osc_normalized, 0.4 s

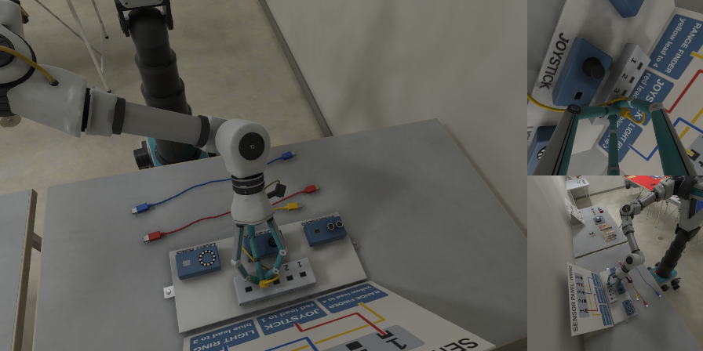R 725 47 852, 63 -8 -77, 77 -11 63, 1, tips 0 6 192, 7 -1 197, -7 0 197. Camera 850 -62 1503, -46 28 -84, 39 92 9

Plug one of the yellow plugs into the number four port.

[-0.023, 0.007, 0.051, 0.000, 0.000, 0.000, 1.00, 0.000, -0.049, 0.019, 0.065, 0.034, 0.031, -0.064, 0.041, 0.031]
